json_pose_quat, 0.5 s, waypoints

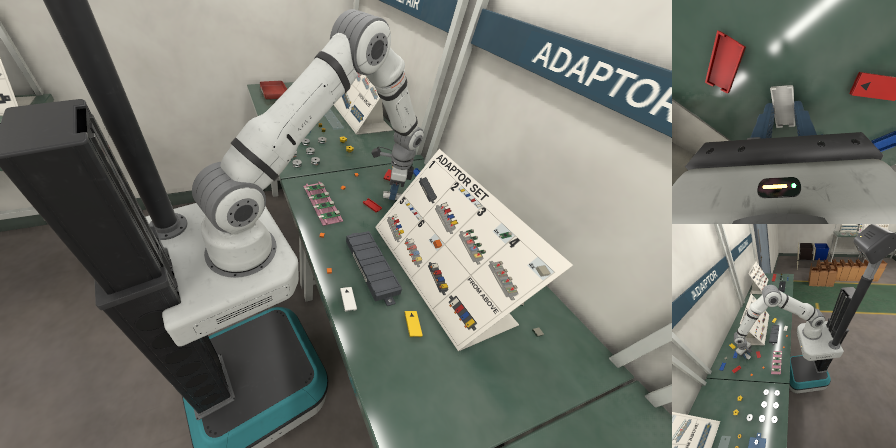R 623 95 820, 0 1 -100, 67 74 0, 29. Base. Camera -18 -500 1480, 40 59 -70, 86 -51 7
{"arm": {"position": [0.623, 0.095, 0.820], "rotation": [0.002, -0.360, -0.933, -0.003], "gripper": 0.029}, "base": [0.000, 0.000, 0.000]}

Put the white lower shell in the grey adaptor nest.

{"arm": {"position": [0.542, 0.113, 0.870], "rotation": [0.010, -0.611, -0.791, -0.006], "gripper": 0.000}}
